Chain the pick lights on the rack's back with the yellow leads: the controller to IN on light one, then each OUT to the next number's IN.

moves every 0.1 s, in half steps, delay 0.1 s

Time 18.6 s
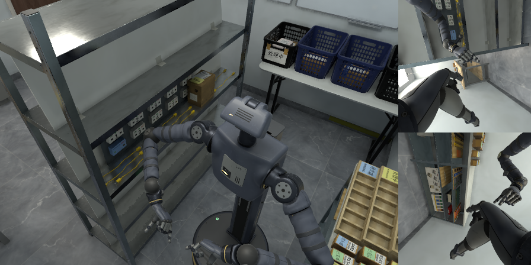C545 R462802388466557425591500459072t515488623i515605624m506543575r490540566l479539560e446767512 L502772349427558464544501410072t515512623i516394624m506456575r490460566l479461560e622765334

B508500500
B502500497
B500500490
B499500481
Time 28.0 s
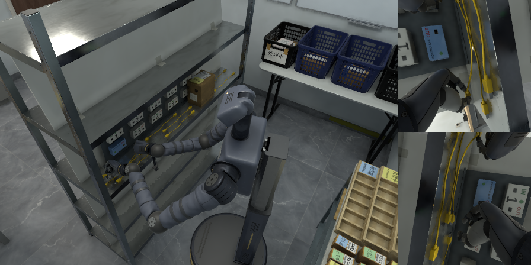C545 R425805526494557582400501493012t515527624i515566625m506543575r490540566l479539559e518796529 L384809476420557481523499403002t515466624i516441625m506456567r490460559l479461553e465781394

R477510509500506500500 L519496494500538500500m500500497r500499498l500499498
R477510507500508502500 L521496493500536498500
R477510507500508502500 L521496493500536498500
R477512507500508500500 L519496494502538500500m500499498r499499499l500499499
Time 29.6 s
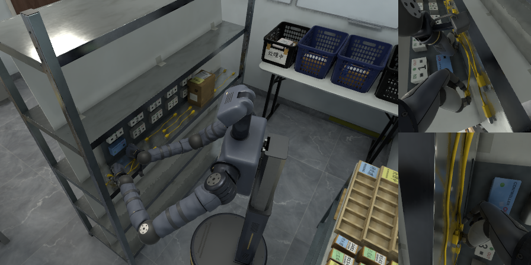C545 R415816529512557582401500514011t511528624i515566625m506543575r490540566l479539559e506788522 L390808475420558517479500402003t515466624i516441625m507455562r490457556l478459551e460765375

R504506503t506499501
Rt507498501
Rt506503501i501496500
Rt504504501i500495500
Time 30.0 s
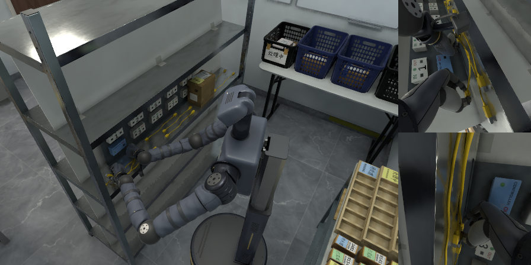C545 R415816529512557581401500514010t511529624i515566625m506543575r490540566l479539559e506788522 L390808476420557517479500402003t515466624i516441625m507455562r490457556l478459551e460765375

Ri500495500
Rt503505500i500495500
Rt503505500
Rt504505499i501495499m500500499 L500500500
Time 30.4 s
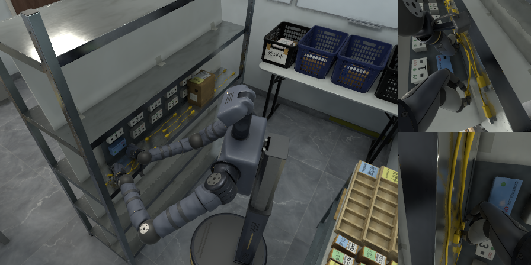C545 R416816529512557581401500514003t512534625i515561626m506543575r490540566l479539559e506788522 L390808476420557517479500402003t515466624i516441625m507455562r490457556l478459551e460765376

Rt504510497i502490496m500500497r500500497l500500498
Rt505514495i503485494l501500497
Rm500500497r500500497
Rt504514495i502485495m500500497r500500497l501501497
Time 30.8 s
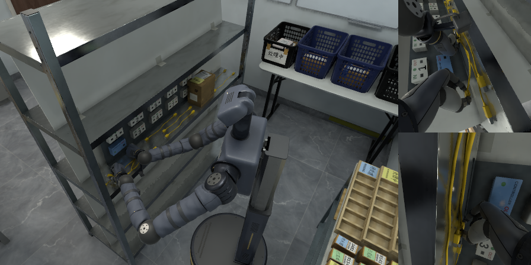C545 R416816529512557581401500514002t512535624i516560625m506544572r490540563l479539557e506788522 L391808476420557517479500402003t515466624i516441625m507455562r490457556l478459551e460765375

R500502498m500500497r500500497
R500494498m500500497r500500497l500500498
R503484496500498500500t504514496m500500497r500500497l500500498e496494514
R509474491500486500500t503510498i502490497m500500497l500500498e509500540
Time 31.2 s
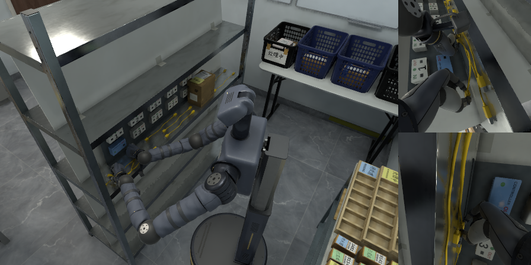C545 R416816529512557581401500514002t513535624i516559625m506544568r490540560l479540554e506788522 L390808476420558517479500402003t515466624i516441625m507455562r490457556l478459551e460765375

R518468482500470500500t502506499i501493498m500500497r500501498l500501498e525512552
R527468479500464500500t502507498m500500497e538516551
R525468481500466500500t502509497i501491497m500501498r500501499l500501499e534512545
R516482488500480500500t502511497i502490497m500501498r500501499l500501499
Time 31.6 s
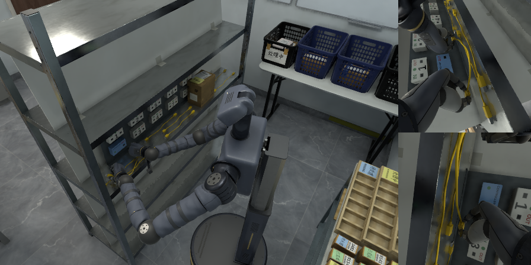C545 R420808525491557582401500489003t513534624i516560626m506544564r490541558l478541552e513790534 L391807476420557517479500402003t515466624i516441625m507455562r490457556l478459551e460765375

R504494497500494500500t502512496i502488496
Rt501511497i501489497r499501499
Rt501506498i500493498r499501499
Rm500500501r499501500
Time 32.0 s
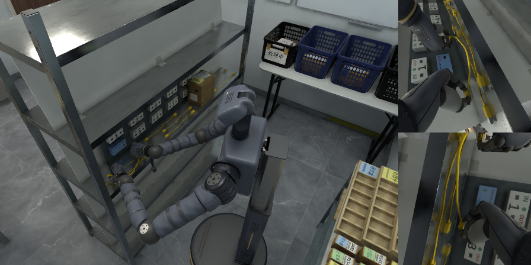C545 R420807524489557581401500486003t513535624i516560626m507545563r490542557l478542551e513791535 L390808476420558517479500402003t515466624i516441625m507455562r490457556l478459551e460765375

Rl500500501
R500498500500498500500 L502498502500502500500
R497494496500484500500 L505492507500508500500
R493488491500470500500 L508484513500514500500
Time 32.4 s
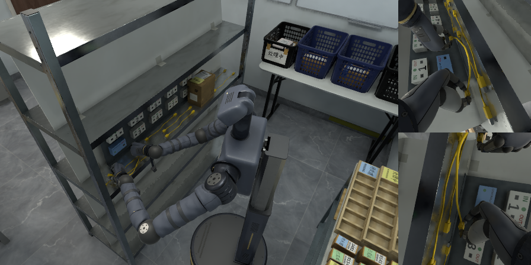C545 R420807524487557581401500484003t513534624i516560626m507545564r489542557l478542552e513790535 L391807476420557518478500403003t515466624i516441625m507455562r490457556l478459551e460765375

R493484491498466500500 L514480520500516500500
R493482491498464500500t501508498i501492497m500500501r500500501l501499500 L513480522500516500500
R491484493498464500500 L514482520500518500500
R491484493500464500500 L512482520500518500500
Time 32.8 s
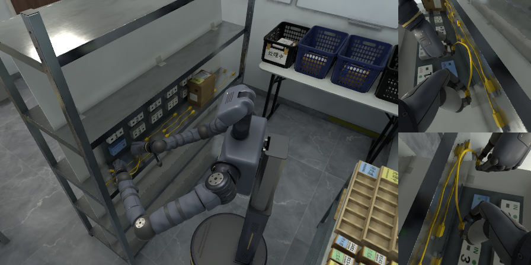C545 R418803521466558575409500459003t513534624i516560625m507545565r489542558l478541552e517790543 L393803481423557528466499406003t515466624i516441625m507455562r490457556l478459551e456758376

R491482493500464502500t502509498i502491498m500500499r500501499 L510482519500516500500
R491482491498464502500t502511497i502489497l500501499 L512480520500516498500
R491482491498464500500t502512497i502488496m500500498r500501498 L514480520500516498500
R489484490498464500500t502513496i502486495 L514478520500516500500
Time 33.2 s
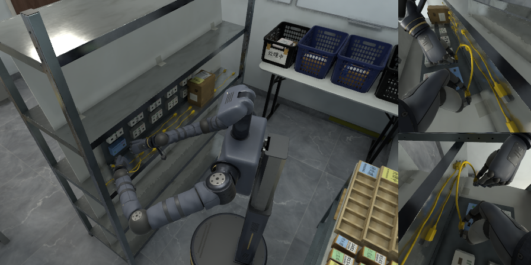C545 R415800519447558562423499436003t512535624i516559626m507545564r490543557l478541552e520786552 L396799485427557537455500411003t515466624i516441625m507455562r490457556l478459551e453750378

R485484490498464500500t502514495i502485494 L514480520502518500500
R483484492498468500500i502486495 L509482521502516500500
R477490505498480500500 L493492521500510500500
R472498516t503512497i502488496 L477500521
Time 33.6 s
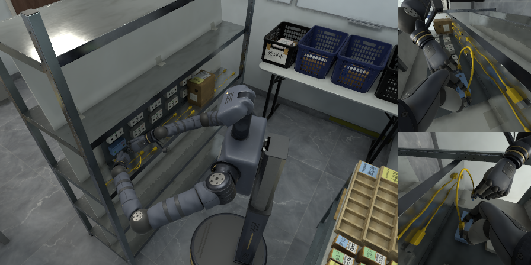C545 R411796517434558547441499419002t512534624i516559625m507545563r490543556l478542551e520780560 L398795490432557546444500417003t515466624i516441625m507455562r490457556l478459551e453752380

R480502514t503511497i501490496 L482504514
Rt503507499i501494498
Ri500494498m500500501
Rr500500501
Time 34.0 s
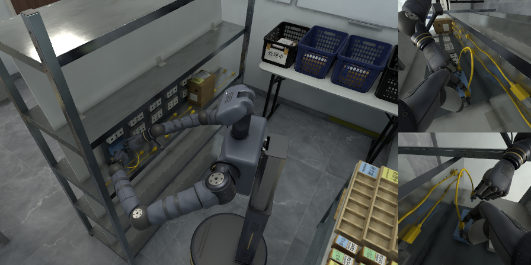C545 R407796519433558546443499418003t513534624i516560625m507545563r490543556l478542551e518777560 L395796492432557546444500417003t515466624i516441625m507455562r490457556l478459551e452754384

Rm500500502r500499501l501499501
hold
hold
L500498500
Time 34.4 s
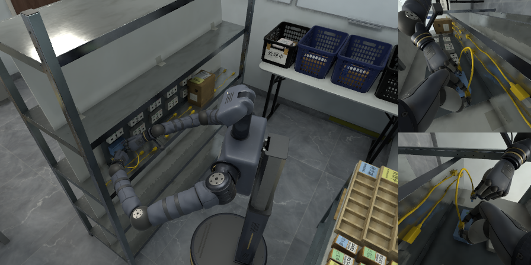C545 R407796519433558546443499418003t513534625i516560625m507545565r490542557l479541552e518777560 L395796492432557546444500417003t515466624i516441625m507455562r490457556l478459551e452754384

Le498492500
R498500502500502502500t500507498i501493498
R493502505499506504500
R491500509500508502500
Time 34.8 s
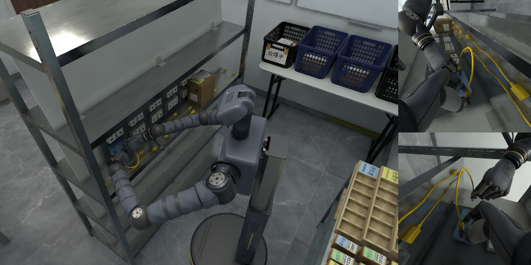C545 R407797519433558547441497419003t512534625i516560625m507545565r490542557l479541552e518778560 L395795492432557546444500417003t515466624i516441625m507455562r490457556l478459551e452753384

R489498509 L500500500
R491498507
R496500503
Rt502508498i502492498
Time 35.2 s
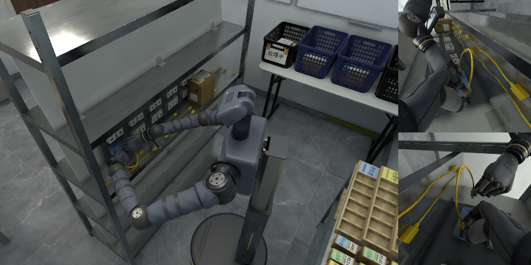C545 R405797521434558549439498421003t512534624i516560625m507545565r490542557l479541552e517778559 L395795492432557546444500417003t515466624i516441625m507455562r490457556l478459551e452753384

Rt502509497i502491497
Rt502511497i502489497m500500499r500501499l500501499
Rt501512496i501488496m500500498
Rt501513496i501487496
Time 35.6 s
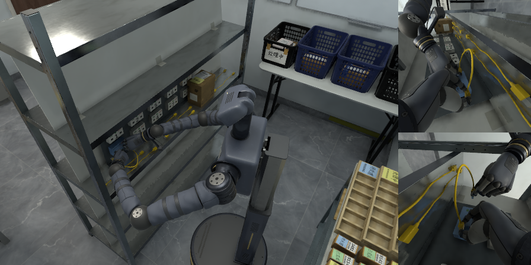C545 R405797521434558548439498421003t513534624i516559626m507545564r490543557l478542551e517778559 L395795492432557546444500417003t515466624i516441625m507455562r490457556l478459551e452753384

R502500500t502515495i502486495
R509500495r500500499
R511500493t502512496i502487495
R509498495t502510497i501489496
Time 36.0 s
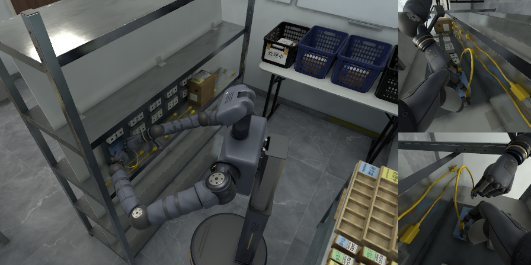C545 R406797520434558548439498421002t512535624i517559626m507545563r490543556l478542551e517778559 L395796493432557546444500417003t515466624i516441625m507455562r490457556l478459551e452753384

Rt502506499i500493498
Rm500500501r500500501
Ri501494498l500500501
R498502500496502503500i501493498m500500502
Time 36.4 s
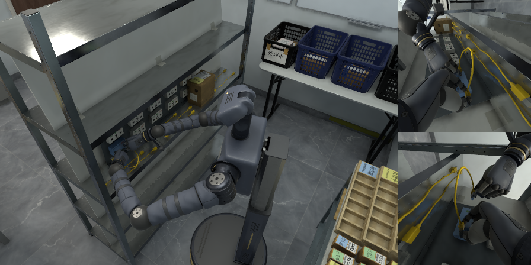C545 R407797520434558549439498421003t512534625i516559626m507545564r490543557l478542551e518778559 L395796492432557546444500417003t515466624i516441625m507455562r490457556l478459551e452753384

R496502499489504507500
R494502501487504506500
R491498505
R491498505
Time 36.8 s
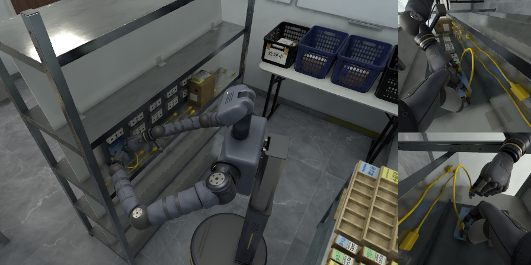C545 R406797520433558546438490423003t512534625i516560626m507545565r490543557l478542552e519780558 L395795492432557546444500417003t515466624i516441625m507455562r490457556l478459551e452753384

hold
Rt502509497i501492497
R498500502t502511497i502491497m500500499
Rt502512496i502489496r500500499l501500499
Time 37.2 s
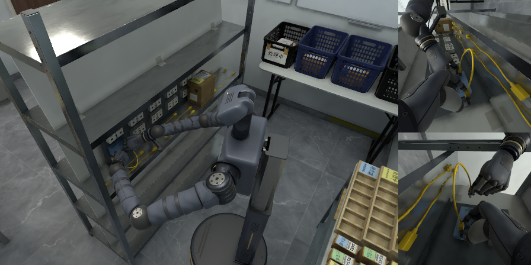C545 R405797520433559546437490423003t513534624i516559625m507545565r490543557l478542552e519780558 L395795492432557546444500417003t515466624i516441625m507455562r490457556l478459551e452753384

R498500502t503519493i503482493l501500500
R498500502t504529487i504473487
R496500503t505532486i505470485
R493500507t505531486m500500499
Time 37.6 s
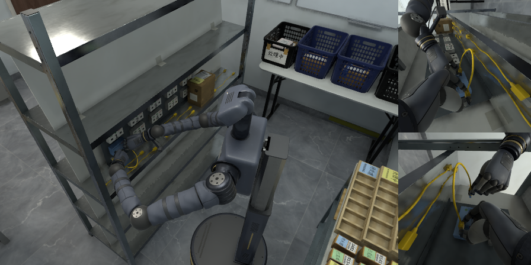C545 R405797521433559546438490423001t512536624i517559625m507545564r490543557l479542552e519780558 L395795492432557546444500417003t515466624i516441625m507455562r490457556l478459551e452753384

R489500511l500500499 Lt502485495i502513496
R486502512
R489500511
hold
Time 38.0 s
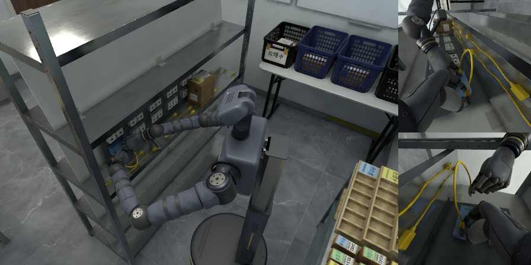C545 R404797521433559546438490422001t512535624i516558625m507545563r490543556l478542551e518779558 L395795492432557546444500417002t515465624i516441626m507455562r490457556l478459551e452753384

R493502507
R495502505
R497502504
hold
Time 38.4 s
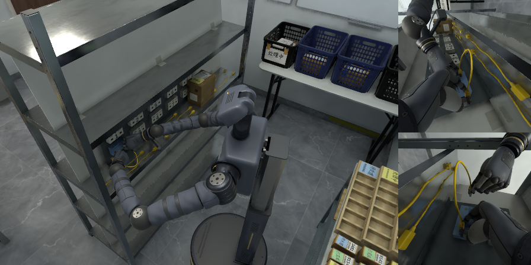C545 R404796521433558546438490422001t512535624i516558625m507545563r490543556l478542551e518779558 L395795492432557546444500417002t515465624i516441626m507455562r490457556l478459551e452753384

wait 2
R497500504t503516494i503484494
R500498500t500499500i500499500
R504500499506496497500t500498500i500501500
R509502495511492495500t500498500i499503500
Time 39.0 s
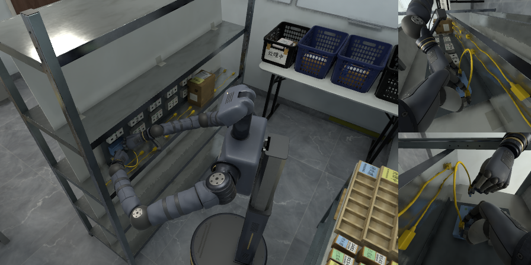C545 R404796521433558546438490422004t512534624i516559626m507545563r490543556l478542551e518779558 L395796492432557546444500417002t515465624i516441626m507455562r490457556l478459551e452753384

R511502493513492494500t500497500i499503500
R511500493511492493500t501495500i499505500m500500502r500499502l500499501
R506500497506494497500t502496500i499503500m500499505r500499504l501497503
Rm500499504l501498505
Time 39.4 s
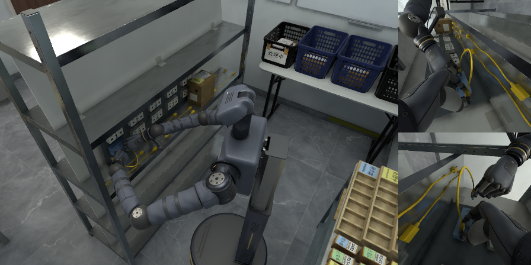C545 R406797520433557547442499418008t512530624i515563626m507545563r490542557l478542551e517777560 L395795492432557546444500417002t515465624i516441626m507455562r490457556l478459551e452753384

Rt502499500m499499507r500499506
Rr500499505l500500502
R500498500t501505500i500495500m499500506r500499505l500500504
Ri501494500
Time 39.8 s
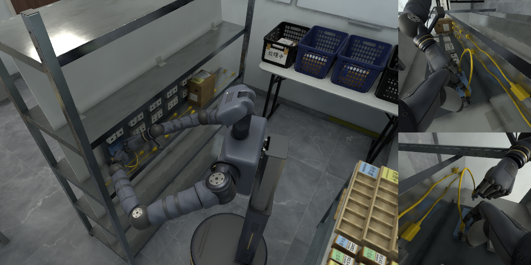C545 R406797520432557547443500418011t514528624i515565626m506543571r490540564l479539556e517776560 L395796492432557546444500417002t515465624i516441626m507455562r490457556l478459551e452753384

Ri501494500
Rt500504500i501494500
Rt500499500i500498499
Rt501511496i502487495m500500499r500500499l500500499
